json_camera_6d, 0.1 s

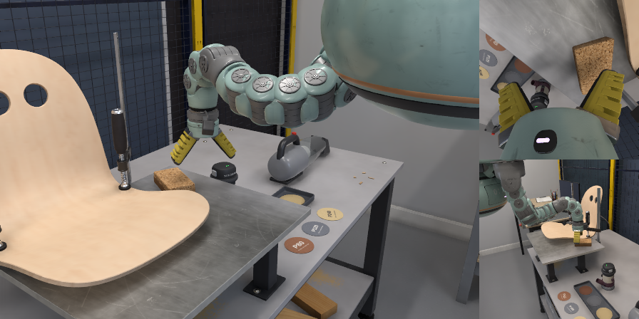R -83 1 1022, -1 93 37, -93 12 -34, 87. Camera 631, 1 -93 -37
{"arm": {"position": [-0.083, 0.001, 1.022], "rotation": [0.356, 0.346, -0.868, -0.935, 0.119, -0.335], "gripper": 0.087}}

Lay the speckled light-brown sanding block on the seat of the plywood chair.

{"arm": {"position": [-0.092, 0.001, 1.023], "rotation": [0.372, 0.344, -0.862, -0.928, 0.126, -0.350], "gripper": 0.087}}
